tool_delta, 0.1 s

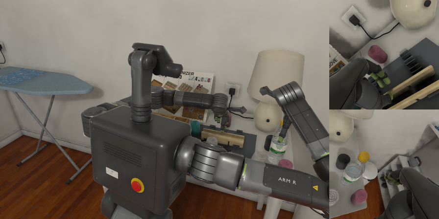R 453 506 692, 0 100 0, 88 0 47, 96, tips 15 -12 123, 21 106 124, 4 106 125, -13 107 122, -28 104 102. L 278 661 979, -1 100 0, -39 -1 -92, 17, tips 15 -30 124, 23 -62 125, 6 -63 125, -10 -40 66, -22 -39 60. Camera 738, -2 48 88, 100 4 0

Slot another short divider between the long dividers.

R500500500t500500500 L503500506500500500501t500500500i500500500m500500500r500500500l500500500
